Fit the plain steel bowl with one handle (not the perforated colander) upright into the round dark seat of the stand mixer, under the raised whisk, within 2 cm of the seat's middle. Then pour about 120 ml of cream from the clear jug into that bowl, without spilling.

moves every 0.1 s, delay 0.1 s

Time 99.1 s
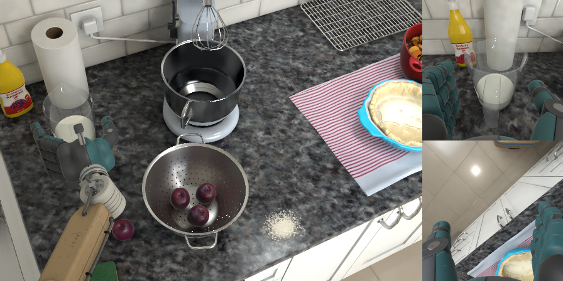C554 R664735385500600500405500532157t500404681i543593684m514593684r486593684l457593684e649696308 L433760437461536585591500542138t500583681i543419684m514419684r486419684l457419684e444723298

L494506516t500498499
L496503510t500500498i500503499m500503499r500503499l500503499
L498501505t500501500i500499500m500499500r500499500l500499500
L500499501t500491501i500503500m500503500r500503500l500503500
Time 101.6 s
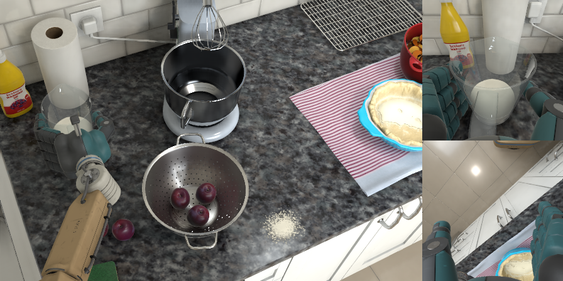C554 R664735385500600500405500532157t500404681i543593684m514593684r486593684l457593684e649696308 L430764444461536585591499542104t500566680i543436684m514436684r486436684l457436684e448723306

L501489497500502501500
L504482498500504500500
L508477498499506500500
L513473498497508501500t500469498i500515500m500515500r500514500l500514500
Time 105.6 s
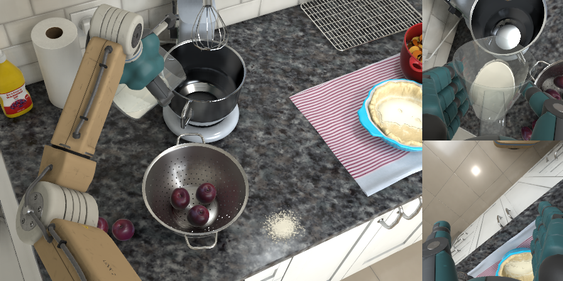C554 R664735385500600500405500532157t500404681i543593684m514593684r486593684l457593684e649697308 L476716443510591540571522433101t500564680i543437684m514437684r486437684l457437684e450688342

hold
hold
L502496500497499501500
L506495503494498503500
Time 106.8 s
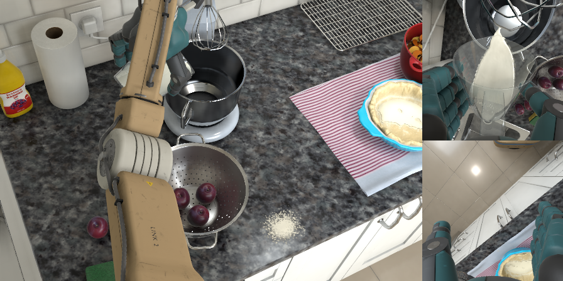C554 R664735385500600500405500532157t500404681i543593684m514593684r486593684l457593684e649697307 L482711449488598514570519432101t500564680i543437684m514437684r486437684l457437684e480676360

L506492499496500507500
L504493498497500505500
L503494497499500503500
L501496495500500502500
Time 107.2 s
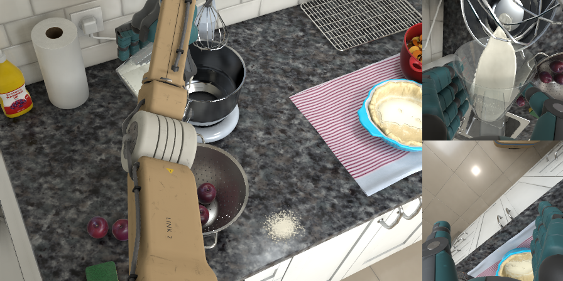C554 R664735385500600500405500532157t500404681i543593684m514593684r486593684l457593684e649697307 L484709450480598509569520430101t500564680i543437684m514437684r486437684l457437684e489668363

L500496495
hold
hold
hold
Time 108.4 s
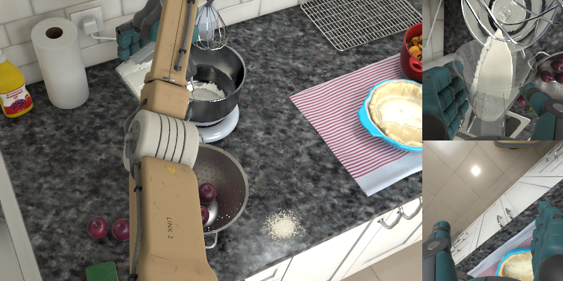C554 R664735385500600500405500532157t500404681i543593684m514593684r486593684l457593684e649697307 L484709450478597509568521430101t500564680i543437684m514437684r486437684l457437684e490668363

hold
hold
L501497494
L500498494502499498500
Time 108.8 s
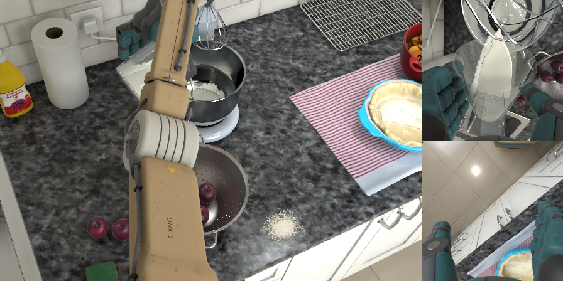C554 R664735385500600500405500532157t500404681i543593684m514593684r486593684l457593684e649697307 L484709450478597509568521430101t500564680i543437684m514437684r486437684l457437684e490668363

L497501494504499494500
L493503493506500491500
L491506492509500488500
L491507491510500487500
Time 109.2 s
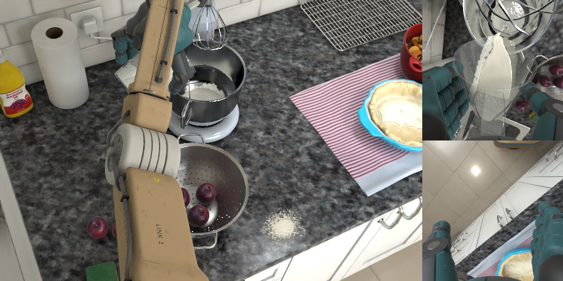C554 R664735385500600500405500532157t500404681i543593684m514593684r486593684l457593684e649697307 L482711449488598516570520432101t500564680i543437684m514437684r486437684l457437684e482674361

L492507491509500487500
L493505491507500489500
L495502493504500493500
L498499495502500496500
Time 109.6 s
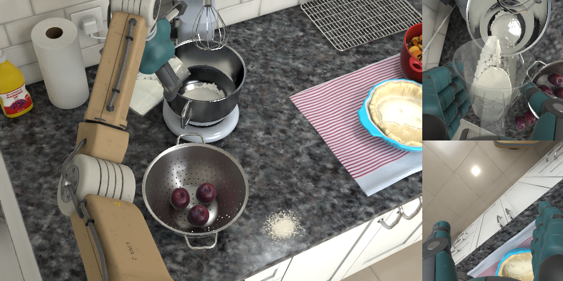C554 R664735385500600500405500532157t500404681i543593684m514593684r486593684l457593684e649697307 L479715446504596527573516434101t500564680i543437684m514437684r486437684l457437684e465684352

L500497497
hold
hold
hold
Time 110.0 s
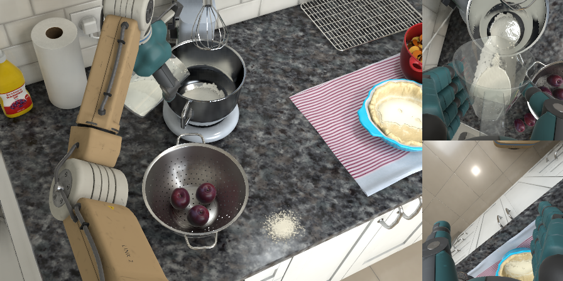C554 R664735385500600500405500532157t500404681i543593684m514593684r486593684l457593684e649697308 L478715446507596528574514434101t500564680i543437684m514437684r486437684l457437684e462684351

hold
hold
hold
hold
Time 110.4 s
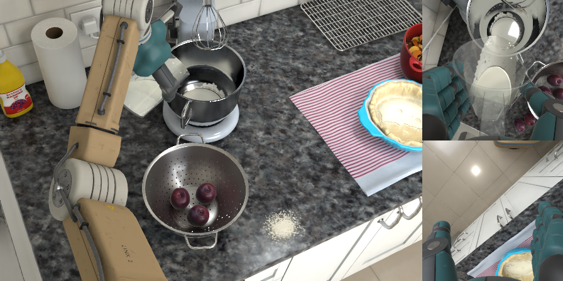C554 R664735385500600500405500532157t500404681i543593684m514593684r486593684l457593684e649697308 L478715446507596528574514434101t500564680i543437684m514437684r486437684l457437684e462684351

L498498495502499498500
L494499492504499496500
L487501488507499492500
L483502485509500489500
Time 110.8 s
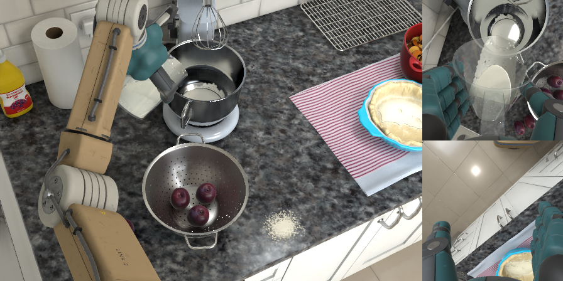C554 R664735385500600500405500532157t500404681i543593684m514593684r486593684l457593684e649697308 L477716444510594532575514435101t500564680i543437684m514437684r486437684l457437684e458685348

L481504484510500487500
L483504485510500486500
L486505486510500485500
L488505487510500485500
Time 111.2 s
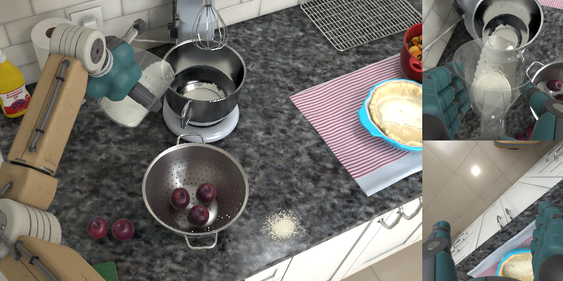C554 R663735385500600500405500532157t500404681i543593684m514593684r486593684l457593684e649697308 L469719439528585545577508437101t500564680i543437684m514437684r486437684l457437684e438686332

L489506489511499485500
L490508491511499486500
L492510493510498487500
L493512496509495489500
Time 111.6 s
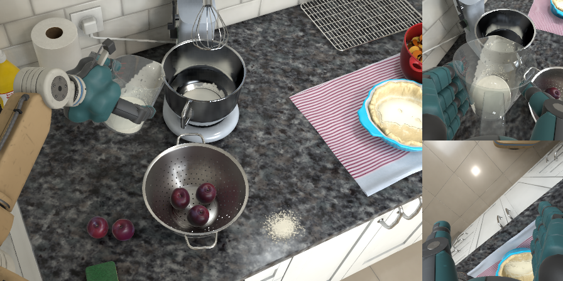C554 R664735385500600500405500532157t500404681i543593684m514593684r486593684l457593684e649696308 L466723436544569557578501438101t500564680i543437684m514437684r486437684l457437684e425682316

L494514500507490491500
L495514503505486494500
L494512505504484496500
L492511507504482497500
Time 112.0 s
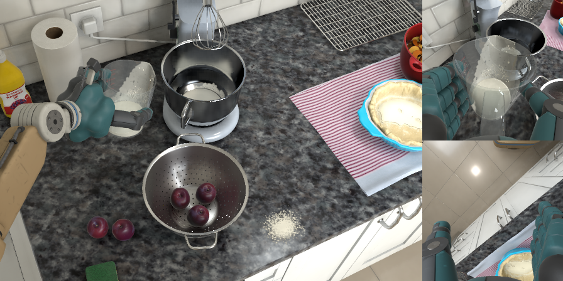C554 R664735385500600500405500532157t500404681i543593684m514593684r486593684l457593684e649696308 L463730437541558570587496451101t500564680i543437684m514437684r486437684l457438684e422686308

L488513508504482498500
L483515508504482498500
L476519505505482498500
L472521502505482498500
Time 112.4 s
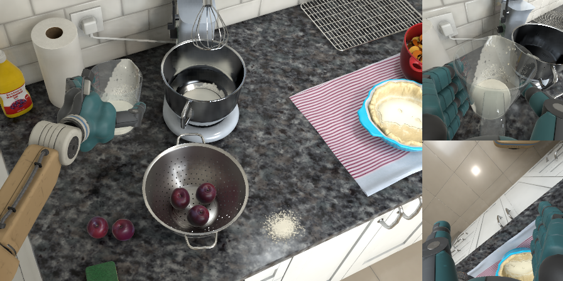C554 R664735385500600500405500532157t500404681i543593684m514593684r486593684l457593684e649696308 L456737442523552582597495476101t500564680i543437684m514437684r486438684l457438684e425695305

L469521500505482498500
L468518499505483498500
L471515497505483499500
L475512497505483500500
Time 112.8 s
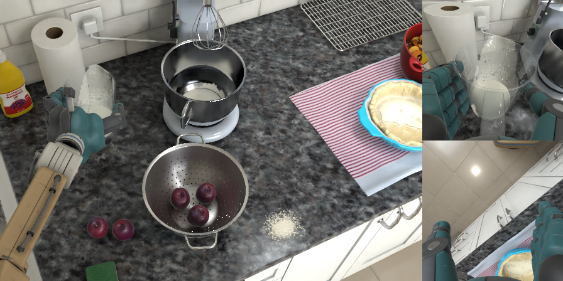C554 R664735385500600500405500532157t500404681i543593684m514593684r486593684l457593684e649696308 L442747443503546589600492501101t500564680i543437684m514437684r486438684l457438684e428703302

L480510497503483500500
L484508498502482500500
L487509499502482501500
L491513500501483501500
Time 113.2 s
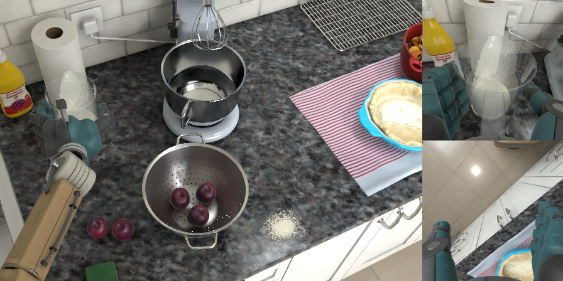C554 R664735385500600500405500532157t500404681i543593684m514593684r486593684l457593684e649696308 L433752443481542589596491525101t500564680i543437684m514437684r486438684l457438684e433710301

L495516499500486501500
L498516499500491501500
L499515498500495501500
L499511498501498500500
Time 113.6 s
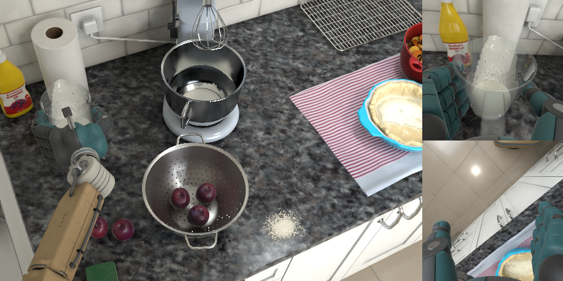C554 R664735385500600500405500532157t500404681i543593684m514593684r486593684l457593684e649696308 L431760443466542584591491541101t500564680i543437684m514437684r486438684l457438684e442718305

L500506497
L500501498
hold
hold
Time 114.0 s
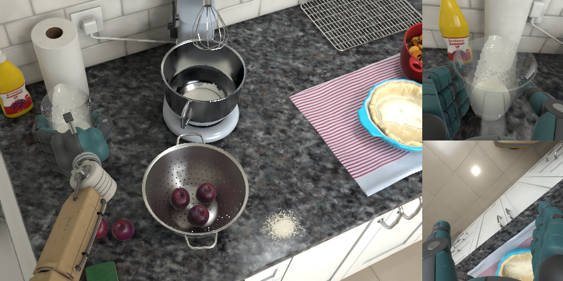C554 R664735385500600500405500532157t500404681i543593684m514593684r486593684l457593684e649696308 L431763443465541584590491542101t500564680i543438684m514437684r486438684l457438684e445721305

hold
hold
L501499499t500484500i500507500m500507500r500507500l500507500
Lt500499500i500499500m500499500r500499500l500499500
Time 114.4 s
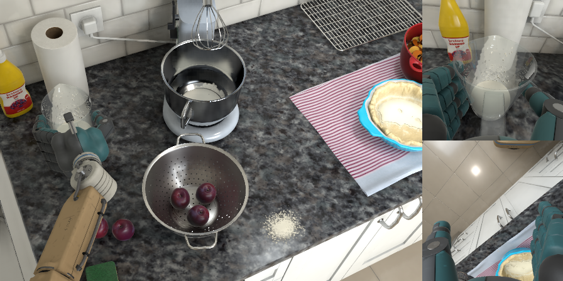C554 R664735385500600500405500532157t500404681i543593684m514593684r486593684l457593684e649696308 L431763443465541584590491542101t500564680i543437684m514437684r486438684l457438684e445721305

Lt500501500
L500498499t500502500i500499500m500499500r500499500l500499500
Lt500502500i500498500m500498500r500498500l500499500
Lr500499500
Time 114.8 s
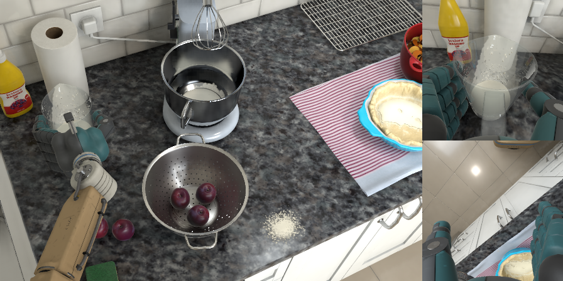C554 R664735385500600500405500532157t500404681i543593684m514593684r486593684l457593684e649696308 L431763443465541584590491542105t500567680i543436684m514436684r486436684l457436684e445721306

Lt500506500i500494500m500494500r500496500l500496500
Lt500511500i500491500m500491500r500492500l500492500
Lt500510500i500493500m500493500
L501497498t500506500
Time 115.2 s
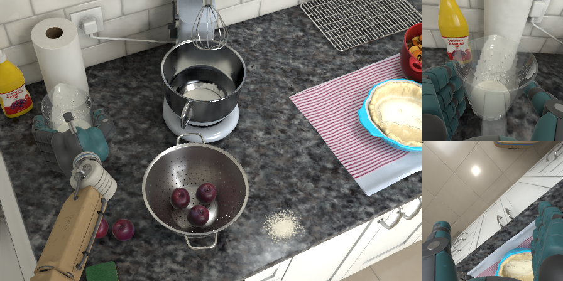C554 R664735385500600500405500532157t500404681i543593684m514593684r486593684l457593684e649696308 L431763444465541584590491542118t500573680i543429684m514429684r486429684l457429684e445721306

Lt500502500
L501497498
L502495495t500506500i500494500m500494500r500494500l500494500
L504492489
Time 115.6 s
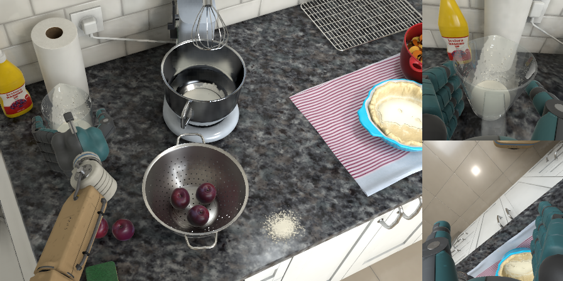C554 R664735385500600500405500532157t500404681i543593684m514593684r486593684l457593684e649696308 L431763443465541584590491542123t500576680i543427684m514427684r486427684l457427684e445721305

L508488481
L511483472t500505500i500495500m500495500r500495500l500495500
L514476466t500504500
L516471464i500497500m500497500r500497500l500497500
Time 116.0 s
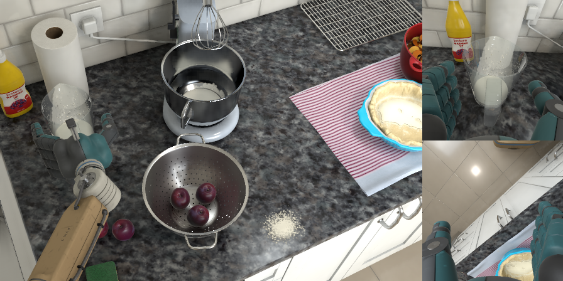C554 R664735385500600500405500532157t500404681i543593684m514593684r486593684l457593684e649696308 L434759436465541584590491542135t500582680i543421684m514421684r486421684l457421684e441720299

L515468465
L514467467
L511471473
L508477482
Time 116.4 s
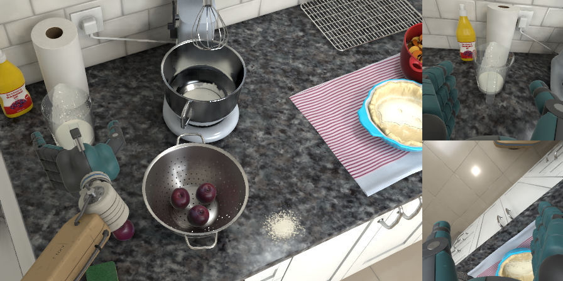C554 R664735385500600500405500532157t500404681i543593684m514593684r486593684l457593684e649696308 L441745419465541584590491542142t500585680i543418684m514418684r486418684l457418684e431713288

L504486490
L502493495
hold
hold
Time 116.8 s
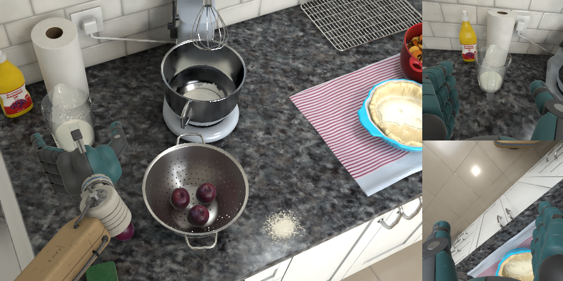C554 R664735385500600500405500532157t500404681i543593684m514593684r486593684l457593684e649696308 L442741416465542584590491542142t500585680i543418684m514418684r486418684l457418684e427709286

hold
hold
hold
L500497499
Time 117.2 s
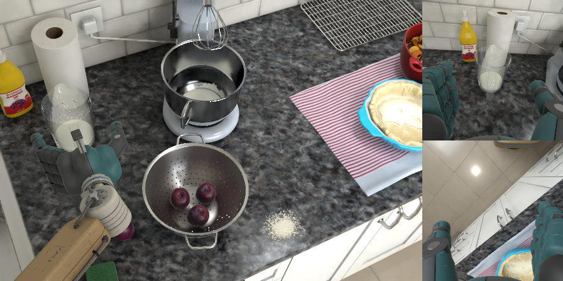C554 R664735385500600500405500532157t500404681i543593684m514593684r486593684l457593684e649696308 L442741416465541584590491542142t500585680i543418684m514418684r486418684l457418684e427709286

hold
hold
hold
hold
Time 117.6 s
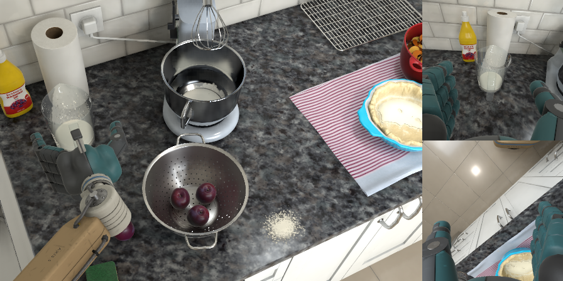C554 R664735385500600500405500532157t500404681i543593684m514593684r486593684l457593684e649696308 L442740416465541584590491542142t500585680i543418684m514418684r486418684l457418684e427708286

hold
hold
hold
hold
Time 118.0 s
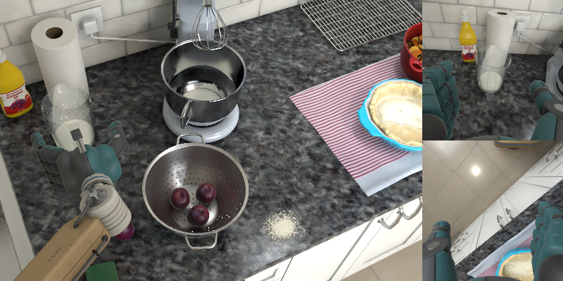C554 R664735385500600500405500532157t500404681i543593684m514593684r486593684l457593684e649696308 L442740416465541584590491542142t500585680i543418684m514418684r486418684l457418684e427708286

hold
hold
hold
hold
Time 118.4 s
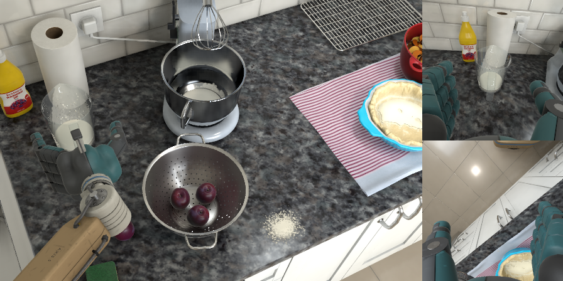C554 R664735385500600500405500532157t500404681i543593684m514593684r486593684l457593684e649696308 L442740416465541584590491542142t500585680i543418684m514418684r486418684l457418684e427708286

done
